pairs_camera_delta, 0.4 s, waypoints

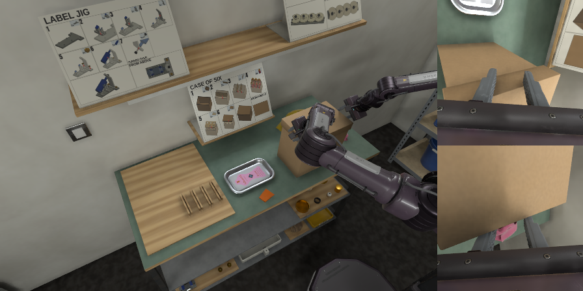R 619 -157 1378, -24 21 95, -40 -91 10, 40. L 352 -51 1292, -18 19 97, -40 -91 10, 40. Base. Camera 1214, -4 -66 -75

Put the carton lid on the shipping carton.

R: position x=-10 y=+10 z=+4 rotation rx=-0.9 ry=-1.1 rz=+0.1 | L: position x=+12 y=+2 z=+9 rotation rx=+0.5 ry=+1.8 rz=-0.1 grip=-1 | base forward=+0 left=+1 turn_left=+0.0
